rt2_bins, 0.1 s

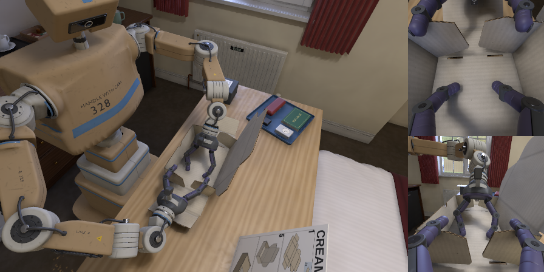R 464 -101 82, -2 100 -5, 100 2 2, 102, tips 0 -54 147, 0 65 149. L 466 -36 18, 1 -66 -75, -100 -2 0, 51, tips 0 34 146, 0 -34 147. Base. Camera 644 -485 736, -23 64 -73, 91 41 7

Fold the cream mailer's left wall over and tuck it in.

0 128 128 127 128 128 128 71 128 129 128 128 126 129 128 128 128 128 128 128 154 128 128 128 128 128 128 128 128 128
